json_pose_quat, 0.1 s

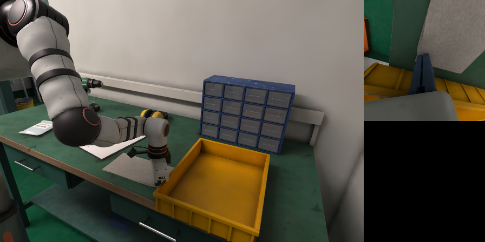R 250 -371 835, 1 1 -100, 77 64 1, 1. Camera -260 -701 1329, 83 40 -39, 45 -89 4
{"arm": {"position": [0.250, -0.371, 0.835], "rotation": [0.002, 0.426, 0.905, 0.004], "gripper": 0.001}}

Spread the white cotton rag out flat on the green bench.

{"arm": {"position": [0.253, -0.369, 0.840], "rotation": [0.002, 0.430, 0.903, 0.004], "gripper": 0.000}}
